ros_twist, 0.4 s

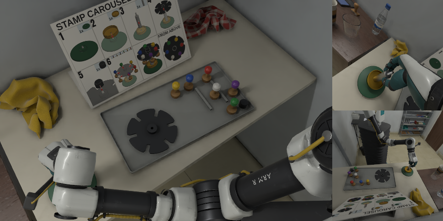R 545 -283 125, 1 1 -100, 74 -67 0, 18, tips 16 31 124, 24 64 125, 6 65 125, -10 42 57, -22 41 51. Base. Camera 294 -8 885, -3 -52 -85, -100 2 2

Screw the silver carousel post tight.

twist: {linear: {x: 0.003, y: 0.001, z: -0.003}, angular: {x: 0.00, y: 0.00, z: -2.07}}
gripper: {position: 0.003}
thumb: {thumb_x: 0.000, thumb_y: 0.000, thumb_z: 0.000}
index: {index_x: 0.000, index_y: 0.000, index_z: 0.000}
middle: {middle_x: 0.000, middle_y: 0.000, middle_z: 0.000}
ring: {ring_x: 0.000, ring_y: 0.000, ring_z: 0.000}
little: {little_x: 0.000, little_y: 0.000, little_z: 0.000}
cmd_vel: {linear: {x: 0.000, y: 0.000}, angular: {z: 0.000}}
